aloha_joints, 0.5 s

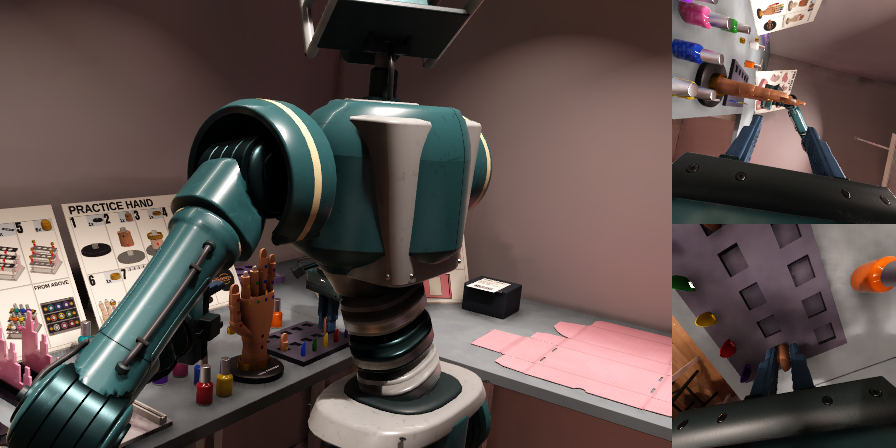R joints 87 70 -124 103 -101 54 -42, 379 -383 27, 0 0 -100, 98 -19 0, 16. L joints -13 51 -36 130 137 -17 -19, 291 43 183, 38 -93 0, 0 0 100, 56. Torso joints 455. Base. Camera -479 772 527, 58 -79 -18, -79 -60 7
[-0.220, 0.897, -0.636, 2.263, 2.398, -0.291, -0.333, 0.51, 1.518, 1.214, -2.165, 1.796, -1.760, 0.947, -0.732, 0.15, 0.455, 0.000, 0.000, 0.000]

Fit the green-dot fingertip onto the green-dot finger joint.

[-0.221, 0.897, -0.635, 2.263, 2.398, -0.291, -0.334, 0.51, 1.553, 1.250, -2.149, 1.836, -1.754, 0.997, -0.738, 0.08, 0.455, 0.000, 0.000, 0.000]
